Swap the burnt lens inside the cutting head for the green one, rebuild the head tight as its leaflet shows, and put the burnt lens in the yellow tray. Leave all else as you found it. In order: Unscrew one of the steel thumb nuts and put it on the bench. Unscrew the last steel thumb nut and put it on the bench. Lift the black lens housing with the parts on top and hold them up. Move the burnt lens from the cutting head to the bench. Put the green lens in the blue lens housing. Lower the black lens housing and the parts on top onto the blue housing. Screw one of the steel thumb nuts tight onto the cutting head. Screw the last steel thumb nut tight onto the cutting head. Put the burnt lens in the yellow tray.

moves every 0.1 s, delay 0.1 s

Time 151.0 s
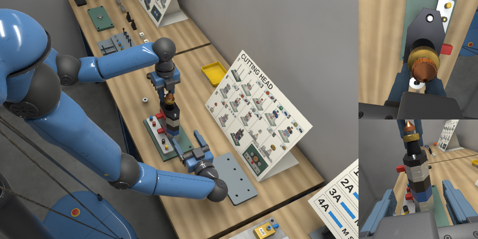C552 R505739419457501590590500543077e462698362 L488727456500600500410500457029e411679443

L489500523
L492500505
L501500484
L508500472
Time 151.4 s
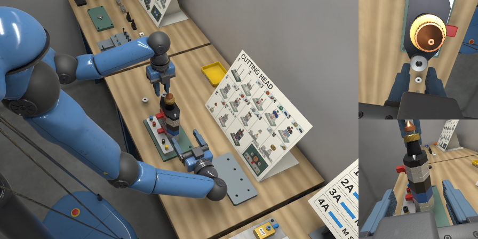C552 R505739421457502590590501543077e461698362 L485727460501600500410501457029e408681444

L506500482
L500499500
L497499507
hold
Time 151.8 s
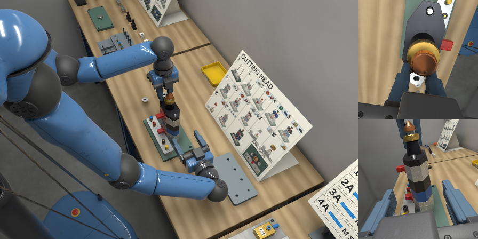C552 R506739419457501590590500543077e462698362 L487727457500600500410500457028e409680443

hold
hold
hold
hold
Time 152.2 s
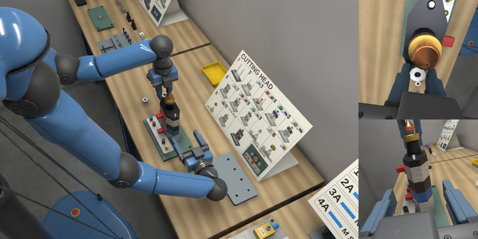C552 R505739420457502590590500543077e461698362 L487727458500600500410500457028e409680443

L501499498
L501499498
hold
hold
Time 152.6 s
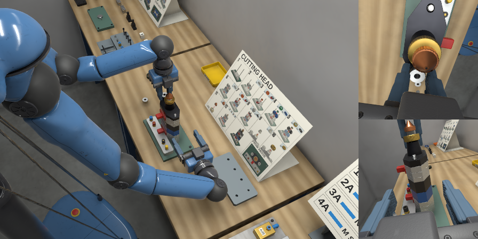C552 R505739420457501590590500543077e461698362 L487727457500600500410500457028e410680443

L504501495
L506501493
L500500508
L493500524
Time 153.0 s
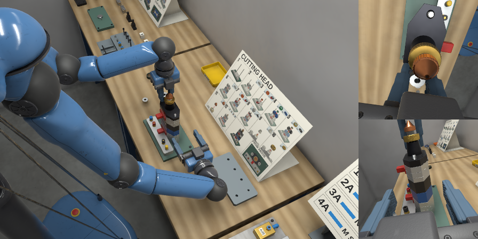C552 R505739420457501590590500543077e461698362 L488727457500600500410500457028e410679443

L491500521
L493500506
L500501486
L507500473
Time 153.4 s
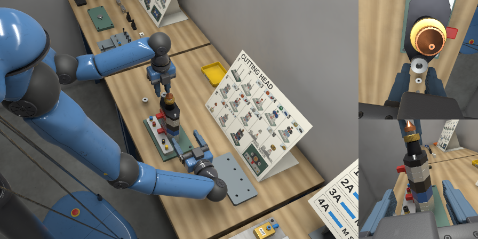C552 R505739420457502590590501543077e462698362 L486727460501600500410501457028e408681444

L509500479
L507500494
L499499515
L491499528
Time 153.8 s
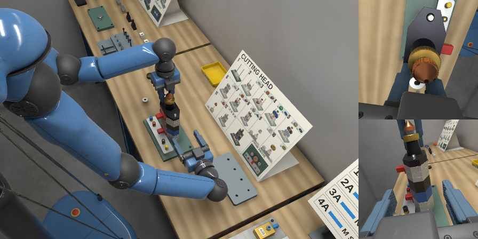C552 R505739419457501590590500543077e462698362 L488728456500600500410500457028e411679443

L489499523
L492500508
L500501486
L508501472501499500500
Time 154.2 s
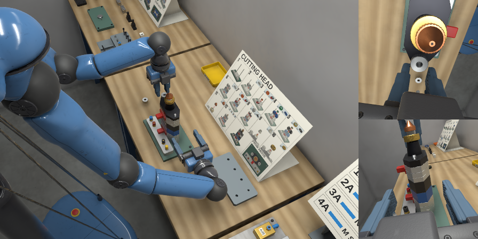C552 R505739421457502590590501543077e461698362 L485727460501600500410501457028e408681444

L506500481500493500500
L501499499500487500500
L499499505499490500472
hold
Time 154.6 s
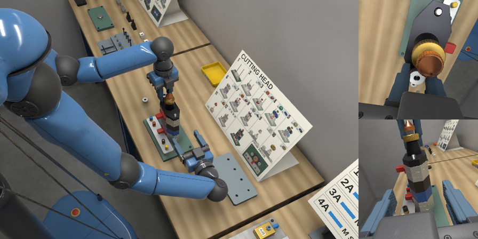C552 R506739419457501590590500543077e462698362 L487728457500600501416501445028e409680443

hold
hold
hold
hold
